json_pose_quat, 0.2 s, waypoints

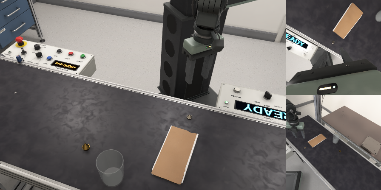R 398 -405 1009, 0 0 -100, 0 -100 0, 50. Camera 883 -828 1545, -64 30 -71, 43 90 -1
{"arm": {"position": [0.398, -0.405, 1.009], "rotation": [0.001, 1.000, 0.000, -0.001], "gripper": 0.050}}

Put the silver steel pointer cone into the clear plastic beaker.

{"arm": {"position": [0.398, -0.405, 0.981]}}
